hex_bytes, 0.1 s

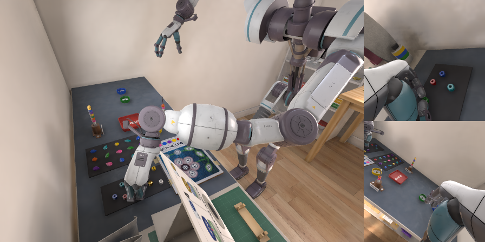R -64 296 1091, 0 100 0, -83 0 -55, 119, tips 21 -13 152, 30 130 154, 6 130 155. L -124 546 339, 0 100 0, 20 0 98, 0, tips 24 -43 133, 27 -71 136, 9 -54 88. Base. Camera 557, 2 59 81, 100 -3 0

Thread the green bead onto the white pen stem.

80080080080080080000080080080080080080080080080080883B7578017FF82BFFD8008008008008008008007FE7F0800800800
